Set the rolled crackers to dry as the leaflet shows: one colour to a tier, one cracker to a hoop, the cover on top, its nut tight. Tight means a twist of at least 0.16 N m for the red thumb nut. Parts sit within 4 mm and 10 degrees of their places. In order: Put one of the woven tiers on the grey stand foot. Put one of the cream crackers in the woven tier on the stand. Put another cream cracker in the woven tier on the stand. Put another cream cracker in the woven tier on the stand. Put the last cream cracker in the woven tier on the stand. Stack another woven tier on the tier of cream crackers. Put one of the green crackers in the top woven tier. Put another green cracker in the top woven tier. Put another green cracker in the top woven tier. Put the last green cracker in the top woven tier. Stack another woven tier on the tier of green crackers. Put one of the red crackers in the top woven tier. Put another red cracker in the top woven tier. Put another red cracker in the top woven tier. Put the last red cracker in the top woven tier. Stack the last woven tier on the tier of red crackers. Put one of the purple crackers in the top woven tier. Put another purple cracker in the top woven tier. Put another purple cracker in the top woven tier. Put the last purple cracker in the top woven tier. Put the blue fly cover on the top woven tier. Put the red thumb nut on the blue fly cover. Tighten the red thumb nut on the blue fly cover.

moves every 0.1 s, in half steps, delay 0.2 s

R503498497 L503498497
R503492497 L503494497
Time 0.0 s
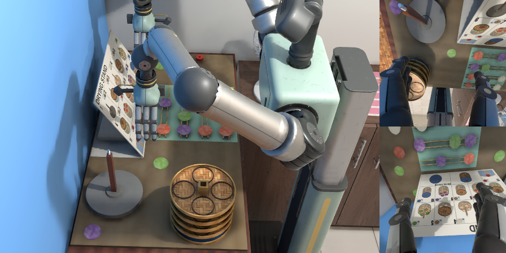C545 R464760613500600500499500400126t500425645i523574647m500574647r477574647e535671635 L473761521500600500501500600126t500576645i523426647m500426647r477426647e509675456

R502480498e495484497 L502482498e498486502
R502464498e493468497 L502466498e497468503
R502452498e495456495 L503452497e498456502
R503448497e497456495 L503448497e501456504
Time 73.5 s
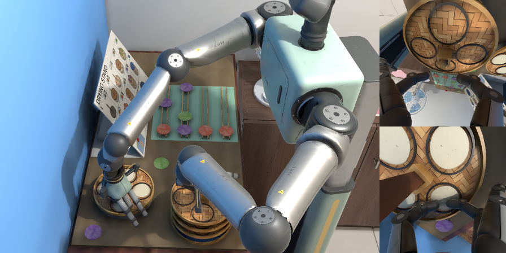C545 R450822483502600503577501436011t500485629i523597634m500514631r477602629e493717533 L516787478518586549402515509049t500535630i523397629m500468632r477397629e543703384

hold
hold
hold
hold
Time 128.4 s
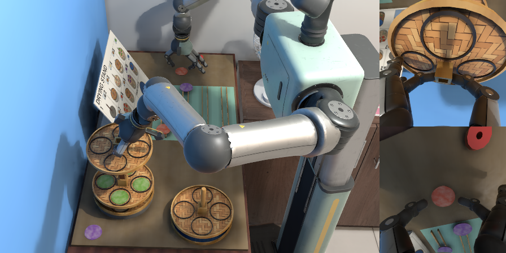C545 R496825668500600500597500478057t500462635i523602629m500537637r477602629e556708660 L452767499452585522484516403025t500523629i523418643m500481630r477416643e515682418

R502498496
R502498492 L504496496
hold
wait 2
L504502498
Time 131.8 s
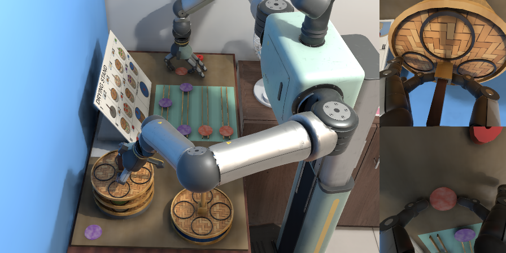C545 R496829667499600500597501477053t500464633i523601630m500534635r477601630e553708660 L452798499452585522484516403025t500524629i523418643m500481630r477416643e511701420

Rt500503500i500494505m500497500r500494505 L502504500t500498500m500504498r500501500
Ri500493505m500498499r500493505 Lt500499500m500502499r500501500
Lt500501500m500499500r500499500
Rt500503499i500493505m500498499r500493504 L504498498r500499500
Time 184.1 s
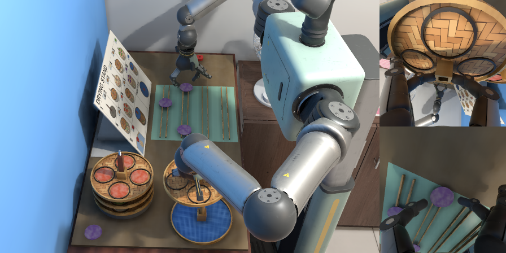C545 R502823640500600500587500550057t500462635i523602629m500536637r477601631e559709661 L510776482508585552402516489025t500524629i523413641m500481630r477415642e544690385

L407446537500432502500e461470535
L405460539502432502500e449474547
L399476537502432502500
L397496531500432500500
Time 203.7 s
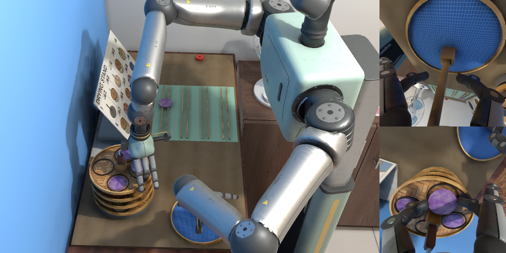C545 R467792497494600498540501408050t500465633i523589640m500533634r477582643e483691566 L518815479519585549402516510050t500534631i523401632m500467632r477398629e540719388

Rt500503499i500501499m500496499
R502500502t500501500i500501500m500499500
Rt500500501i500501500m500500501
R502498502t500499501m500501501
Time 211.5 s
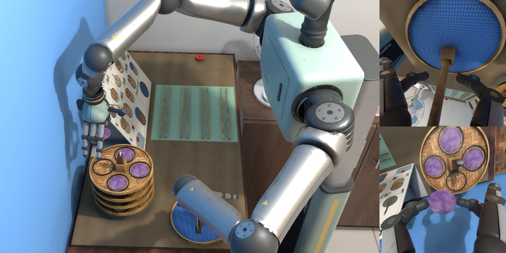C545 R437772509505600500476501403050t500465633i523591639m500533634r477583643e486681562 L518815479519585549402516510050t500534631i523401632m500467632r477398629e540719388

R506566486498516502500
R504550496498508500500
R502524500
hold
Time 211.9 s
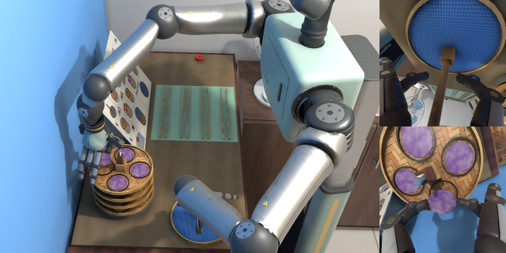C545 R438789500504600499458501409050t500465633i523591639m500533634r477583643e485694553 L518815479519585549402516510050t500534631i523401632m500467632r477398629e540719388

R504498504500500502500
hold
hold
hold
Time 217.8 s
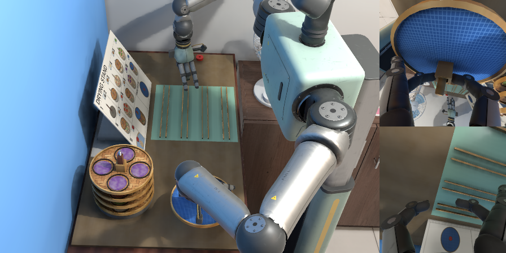C545 R499814644501600501536500407047t500467629i523602629m500531631r477603629e562708661 L518800479519585549402516510025t500524629i523415642m500481630r477412641e542712385

R545516611502480502500 L500448498e502472496
R543514611502480502500 L502450498e504476494
R541514601500482502500 L502464498
R534514585500484500500 L500482498
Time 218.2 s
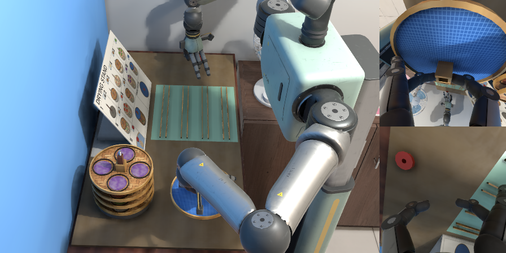C545 R509818668500600500549500413047t500467629i523602629m500531631r477603629e572709661 L517789479519585549402516510025t500524629i523415642m500481630r477412641e544706384

R526514563502488500500 L492482502500492500500
R517514542502492500500 L480474507500480500500
R511508520 L462464511502466500500
L444456518502456500500
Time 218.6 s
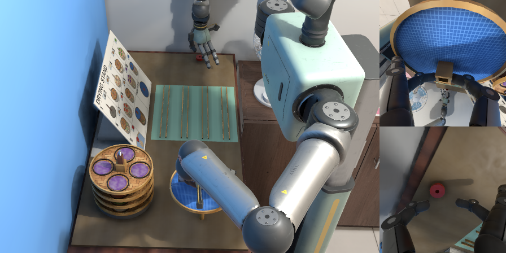C545 R516822687500600500559500419047t500467629i523602629m500531631r477603629e572708661 L516783479518585549402516508025t500524629i523415642m500481630r477412641e544704384

L425452522500444500500
L407450527500434500500
L405450531500432500500e461480529
L405450537500432502500e449470539
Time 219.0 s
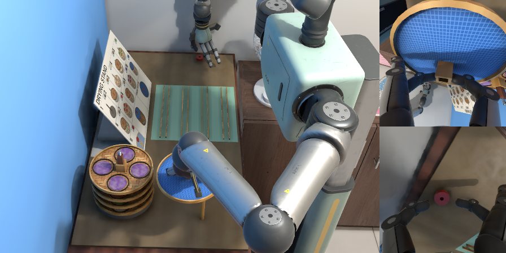C545 R517823690500600500560500420047t500467629i523602629m500531631r477603629e571708661 L504774483502585552404516476025t500524629i523415642m500481630r477412641e544702384

L409454536500434502500
L411462536500436502500
L409484532500436502500
L403506529500436500500
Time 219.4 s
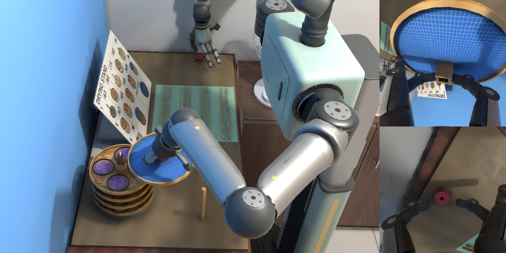C545 R517823690500600500560500420047t500467629i523602629m500531631r477603629e570708661 L482764491476585546428516433025t500524629i523415642m500481630r477412641e534696392

L411516522500442500500
L422516518500450502500e446494575
L446514509500464502500
L466512505500478502500
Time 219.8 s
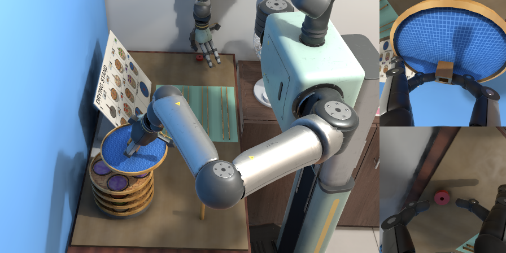C545 R517823690500600501560500420047t500467629i523602629m500531631r477603629e571708661 L461764498458585531465517408025t500524629i523415642m500481630r477412641e519695407

L486510498500488500500
hold
L504498496498500502500
L504498498
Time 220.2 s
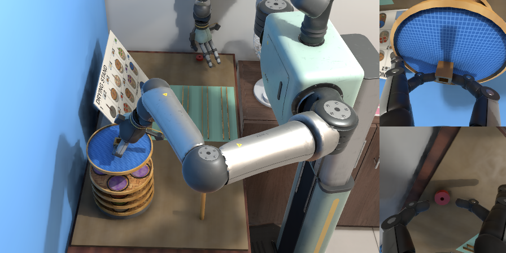C545 R517823690500600500560500420047t500467629i523602629m500531631r477603629e571708661 L452767499453585523484517403025t500524629i523415642m500481630r477412641e514695415

hold
hold
hold
R502496496
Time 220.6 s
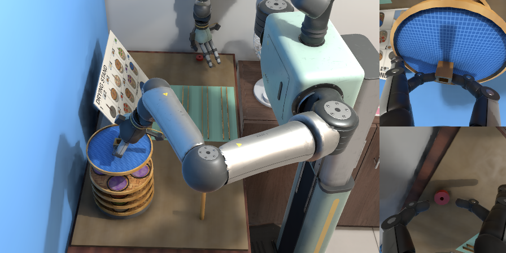C545 R517823690500600500560500420047t500467629i523602629m500531631r477603629e571708661 L452767499452585522484516403025t500524629i523415642m500481630r477412641e514695416

R502496494 L504498496
R502498494
R502498496 L504498496
hold
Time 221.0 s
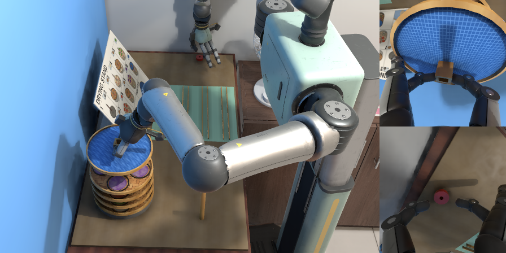C545 R517823689500600501560500420047t500467629i523602629m500531631r477603629e571708661 L452767499452585522484516403025t500524629i523415642m500481630r477412641e514695415

hold
hold
L502498500500498502500
L500500502498496502500
L500504502
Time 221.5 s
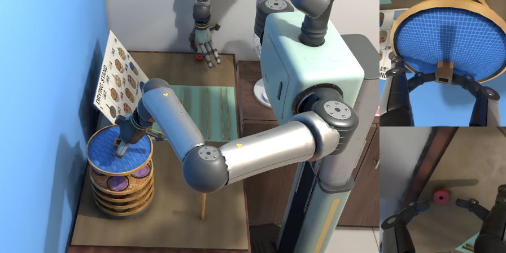C545 R517823689500600500560500420047t500467629i523602629m500531631r477603629e571708661 L452767499452585522484516403025t500524629i523415642m500481630r477412641e514695415

L500506500
L502510498500500502500
L502510498
L504510498
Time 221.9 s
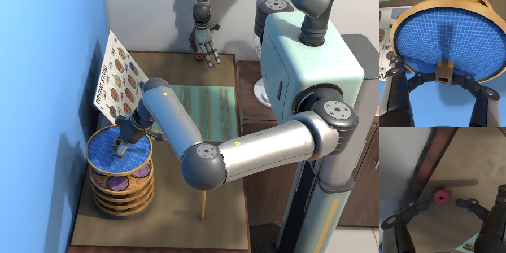C545 R517823689500600500560500420047t500467629i523602629m500531631r477603629e571708661 L451768499451585520485515402025t500524629i523415642m500481630r477412641e513695417

L502508498
L502510498
L502510500
L502510500
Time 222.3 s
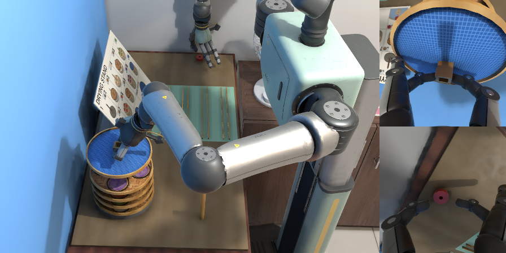C545 R517823689500600500560500420047t500467629i523602629m500531631r477603629e571708661 L451771499451585520485515402025t500524629i523415642m500481630r477412641e513697416

L502508498
L502510498
L502510498
L504510500t500498500i500494496m500506497
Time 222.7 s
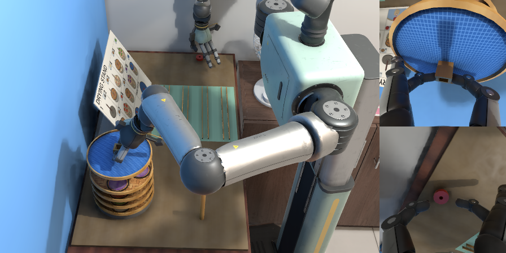C545 R517823689500600500560500420047t500467629i523602629m500531631r477603629e571708661 L451773499451585520485515402025t500524629i523415642m500481630r477412641e513698417

L504508500
L502506500
hold
hold
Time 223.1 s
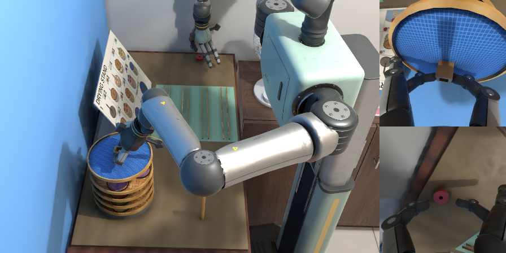C545 R517823689500600500560500420047t500467629i523602629m500531631r477603629e571708661 L451776499451585520485514402025t500525629i523413641m500482630r477412641e513700417

hold
R502510502 L506516498
R502522504m500499500 L508532496
R500522502m500498499r500500501 L508530496
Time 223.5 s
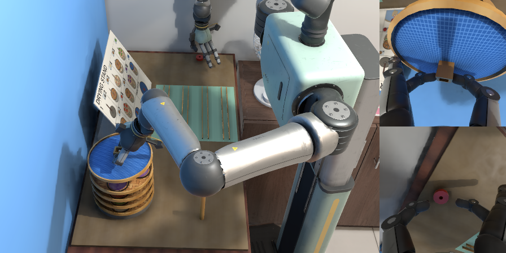C545 R517823689500600500560500420047t500467629i523602629m500531631r477603629e571708661 L451776499451585520485514402025t500525629i523412641m500482630r477412641e513700417

R500518500t500502500i500496504m500495498r500496504 L504514498
R502512498i500501500m500497500r500499500 L504504498t500496499
R502506498500500502500t500505500m500496501 L504504498t500497499i500498498m500503499r500497498
R502502498t500507500m500496501e488494500 Lt500499500i500499499m500501500r500499499
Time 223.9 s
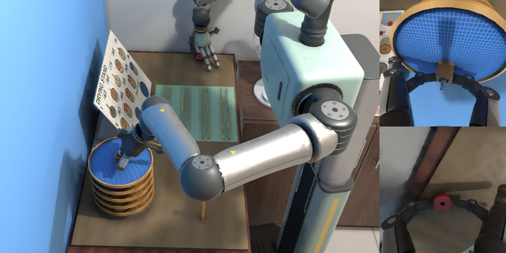C545 R516829690500600500560500420043t500467629i523601630m500528630r477601630e567708661 L452781499451585520485514402025t500525629i523412641m500482630r477412641e513704416

R502500498i500501499m500495500e486492500 L504502498t500501500i500499500m500500501r500499500
R502500496m500495500 L504500498m500499500
Rt500503500m500495500 L504498498m500501499r500499499
Rt500503499m500496500 L508492496t500501500m500500499
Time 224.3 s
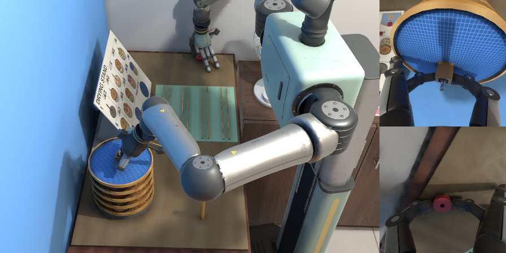C545 R516829690500600500560500420033t500473629i523601630m500524631r477598633e565707661 L452782499451585520485514402027t500525629i523414642m500481631r477413641e513704416

R502494498t500499499m500498499 L512486494t500503500i500501501m500498499
R500482492t500501498i500499501m500495497r500502499 L524476485498500496500t500507500i500498499m500493500r500497498
R498470484500498500500i500495504r500498501 L537466473496502490500t500509500i500492494m500488500r500491494e508468488
R495462470500494500500t500504499i500494505m500495498r500496503 L553458455494502482500t500508503i500489492m500488502r500489492e517456476
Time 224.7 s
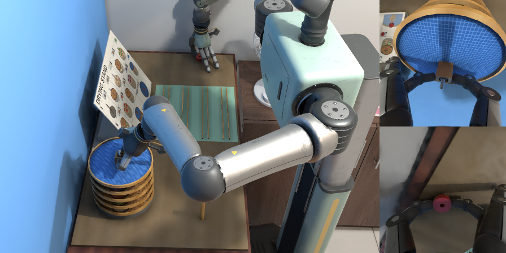C545 R516829689500600500560500420030t500474629i523601631m500521631r477598633e566707661 L454780498451585520485514402030t500527629i523412641m500479630r477413641e514703415

R489458454500488500500i500494505r500494505 L566456438489504476500t500504502i500492494m500493502r500490492e521452473
R478456433500474500500i500494504r500493505 L574460422487506470500t500502501e529436471
R470458413500458500500i500496503m500495499 L576468412485506466500i500496496e535420473
R465462399500448500500i500497502r500497502 L576474406483504464500i500496496e539410479
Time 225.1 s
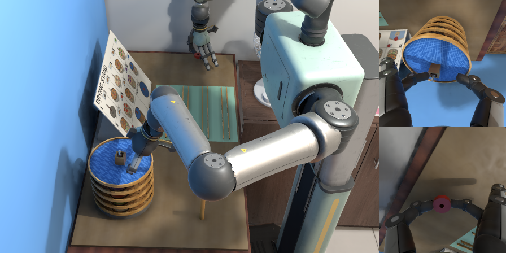C545 R514821682499600500566501425028t500475629i523595636m500521630r477594636e571706661 L466772488464592516484511402050t500535631i523404635m500467632r477403634e517695410

R465466393500444500500i500496502r500496502 L574478406483504464500e540416487
R465470389500442500500i500497502 L570488416485504468500i500494495r500497498e536436489
R463472387500442500500i500497502 L562502428487504472500e526456493
R465472391500444500500i500496502r500496502 L543518451491504480500r500496496e510474504
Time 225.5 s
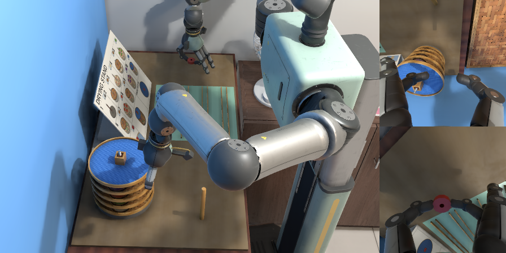C545 R506814660499600501590501456028t500475629i523589640m500520630r477588640e571705661 L482767468487599506482503402050t500535631i523403634m500467632r477403634e526678404

R463470391498442498500i500498501r500496502 L523528471494502488500r500496496e498492506
R467470393498442498500i500498501 L512520488
R469470391500442500500i500497501
R475470389500442500500
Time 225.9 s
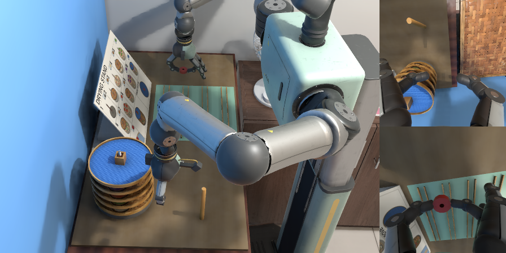C545 R498808637500600500600500497028t500475629i523586641m500520630r477583642e562705661 L490771459499600500480500402050t500535631i523398629m500467632r477399630e530672403

R475468389500444500500
R475464385498442500500
R477462387498442500500
R479458387500442500500
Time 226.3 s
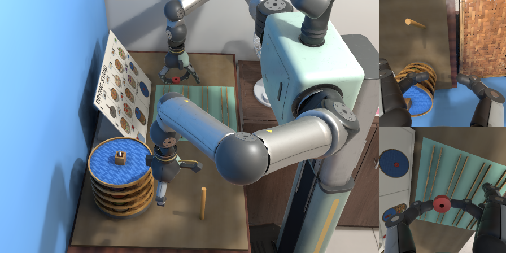C545 R491801613499600500592500540028t500475629i523583643m500520630r477583643e546706658 L490771459500600500481500402050t500535631i523397629m500467632r477397629e530672403

R479456385500444500500e397480449 Le498502500
R481456384500444500500e396458439
R481454386500442500500e398436425
R481454386500442500500e406418417
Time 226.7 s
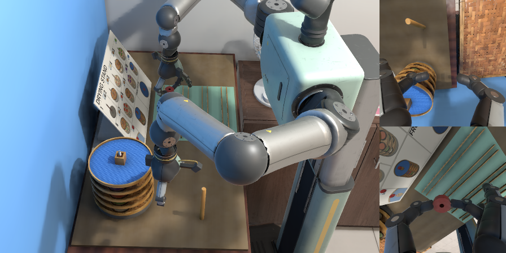C545 R486793589499600500567501574028t500475629i523583643m500520630r477583643e526705650 L490771459500600500481500402050t500535631i523397629m500467632r477397629e530672403

R479454393500444500500e417414404
R477456393500444498500e429418400
R475458393498444498500e441438398
R471458389498442500500e447456395
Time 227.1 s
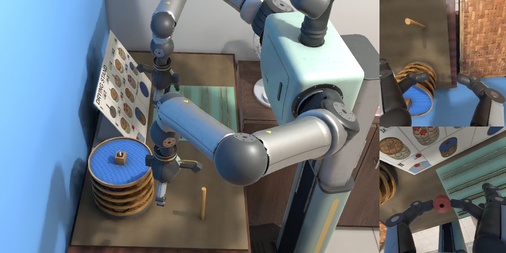C545 R481783565500600500529500596028t500475629i523583643m500520630r477583643e505688632 L490771459500600500481500402050t500535631i523397629m500467632r477397629e530672403

R469460393498442500500e455470397
R465462395498442500500e463472397
R463466395498442500500e471472395
R459470393498442502500
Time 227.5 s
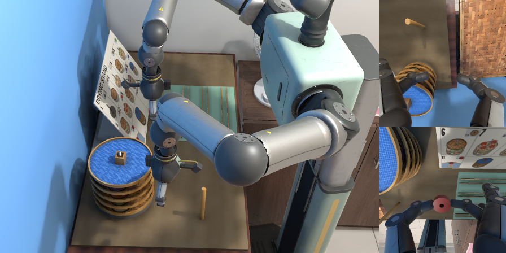C545 R474775542501600500486500599028t500475629i523583642m500520630r477583643e494677610 L490771459500600500480500402050t500535631i523397629m500467632r477397629e530672403

R457474393500444502500
R451480397500444500500
R447488401498446500500
R448496413498450502500
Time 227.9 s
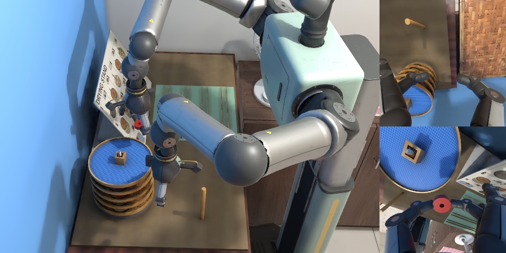C545 R465769518500600500446500584028t500475629i523583642m500520630r477583643e489672586 L490771459500600500481500402050t500535631i523397629m500467632r477397629e530672403

R456504431500458502500
R471512457500470502500
R483518476498480502500
R492512494498490500500 L502498504
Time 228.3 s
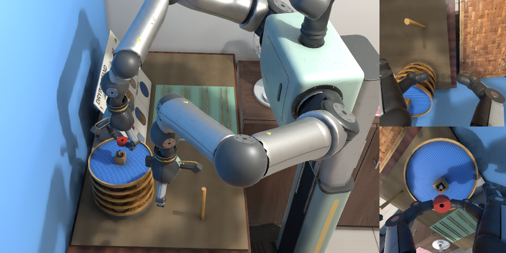C545 R454769500501600500420500560028t500475629i523583642m500520630r477583643e489672564 L490771459500600500481500402050t500535631i523397629m500467632r477397629e530672403

hold
hold
R504498502500500502500
hold
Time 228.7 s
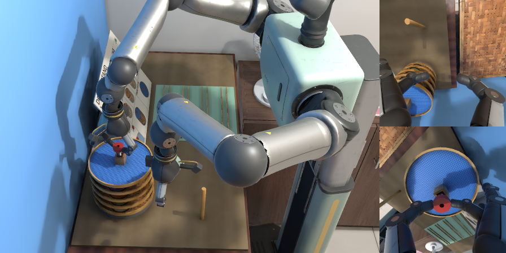C545 R452771498501600500416501555028t500475629i523583642m500520630r477583643e489674559 L490771459499600500480500402050t500535631i523397629m500467632r477397629e530672403

R502498502
hold
hold
R502500506 L502498504
R502500508 L502498506
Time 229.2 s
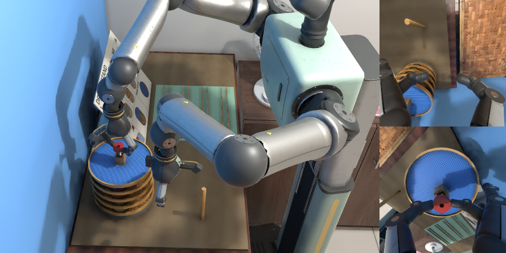C545 R452771498500600500416500555028t500475629i523583642m500520630r477583643e489674559 L490771459500600500481500402050t500535631i523397629m500467632r477397629e530672403

hold
hold
hold
Rt500504499i500499501m500493497
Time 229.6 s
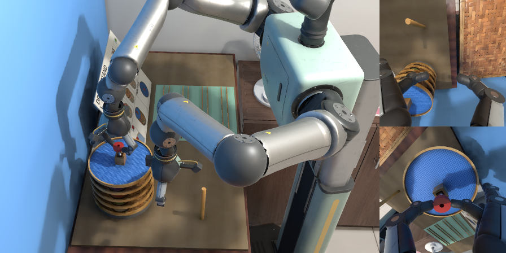C545 R452772499500600500416500555028t500475629i523583642m500520630r477583643e488674560 L490771459500600500480500402050t500535631i523397629m500467632r477397629e530672403

R506500502t500505498i500498501m500490495r500498501
R508502500i500497502r500497502
R506504500t500506498i500497502m500490496r500496502
R504504502i500497501
R504504502
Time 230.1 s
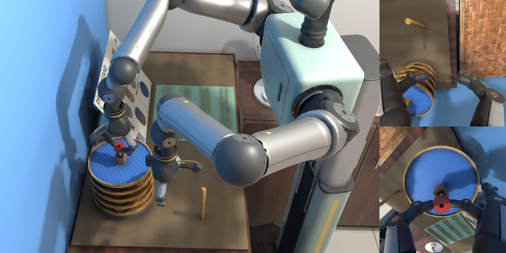C545 R452772499500600500416500555027t500475629i523581643m500520630r477581644e488674560 L490771459500600500480500402050t500535631i523397629m500467632r477397629e530672403

R504504502
R502506502
R502506502
R502508502
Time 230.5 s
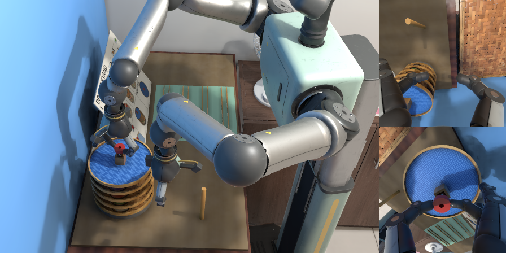C545 R453773498500600500416500555027t500475629i523578645m500519630r477578645e488674560 L490771459500600500480500402050t500535631i523397629m500467632r477397629e530672403

R502506502
R502504504
R502502504
hold
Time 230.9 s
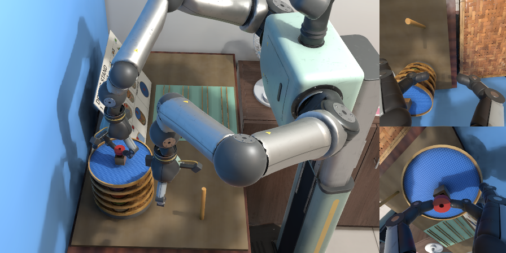C545 R452775498500600500416500555027t500475629i523578645m500519630r477578645e488675559 L490771459500600500481500402050t500535631i523397629m500467632r477397629e530672403

hold
R502498502500504500500
R502500502500526500500t500507497m500490495r500499500
R500502502498552500500i500499501
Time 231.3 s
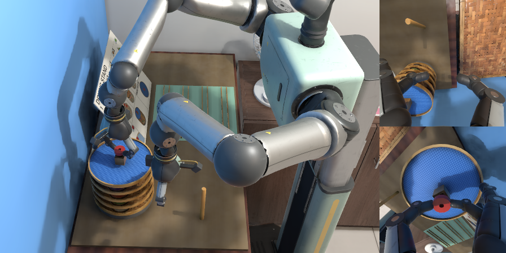C545 R452775499500600500416500555027t500475629i523578645m500519630r477578645e488676560 L490771459500600500480500402050t500535631i523397629m500467632r477397629e530672403

R500502502498580500500m500489495
R502500502500598500500
R502500502500608500500e496516496
R502500502500610500500
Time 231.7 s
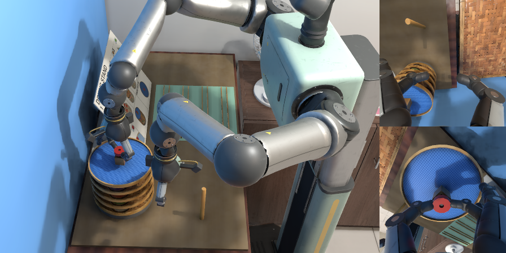C545 R452776499500600499441501581027t500475629i523578645m500519630r477577645e486679561 L490771459499600500480500402050t500535631i523397629m500467632r477397629e530672403

R502498502500612500500e500502494
R502498502500612500500e500502492
R502498500500612500500e500502492
R502498500500610500500e502498494
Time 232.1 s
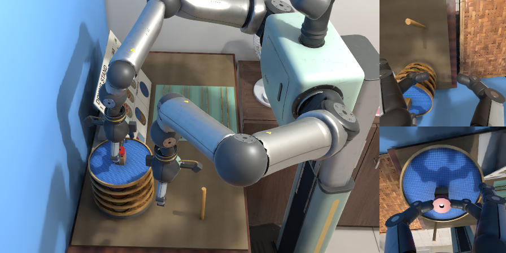C545 R453776499500600499519501598026t500475629i523577645m500519630r477577645e486681562 L490771459499600500481500402050t500535631i523397629m500467632r477397629e530672403

R500496500500612500500e500504494
R500496500500612500500e500504494
R500498500500610500500e502498492
R500498500500612500500e502498492
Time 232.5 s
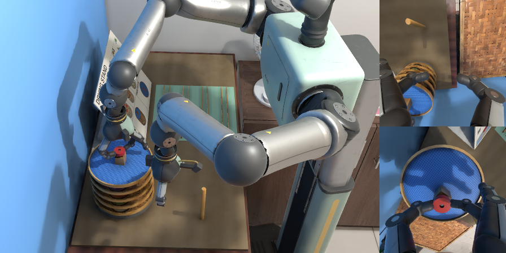C545 R453776498500600500586500552026t500476629i523577645m500520630r477577645e486681561 L490771459499600500480500402050t500535631i523397629m500467632r477397629e530672403

R500496500500612500500e502498492
R500498500500614500500e502500492
R500498500500610500500e500506494
R500496500500610500500e500504494 L500498502
